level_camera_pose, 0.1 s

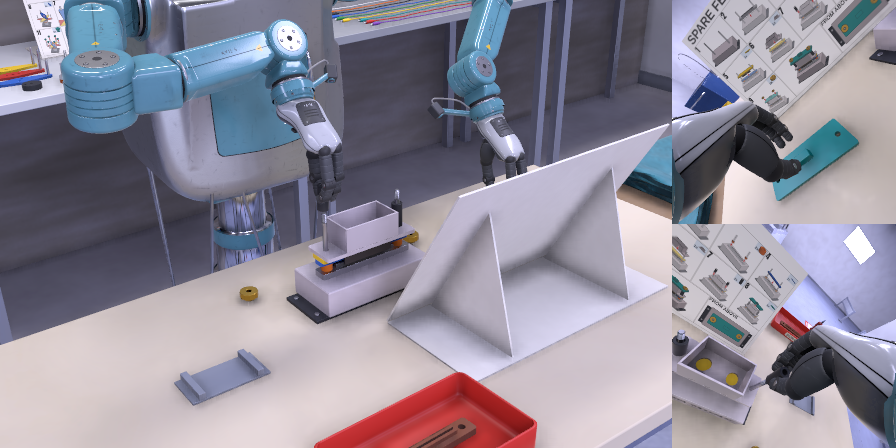R -36 519 1165, 0 100 0, 44 0 -90, 9, tips 15 33 124, 24 56 125, 6 58 125. L 280 649 1430, 0 100 1, -57 0 82, 30, tips 15 -24 124, 24 -70 125, 6 -69 125. Base. Camera 713, -1 44 90, 100 3 0
R491630541500600500544500410009t500500500i500500500m500500500 L570662607500600501443500582030t500500500i500500500m500500500 B500500500

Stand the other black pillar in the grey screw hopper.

R491630541500600500544500410000t502514495i498491497m500495498 L570663607500600500444500583030t500501500
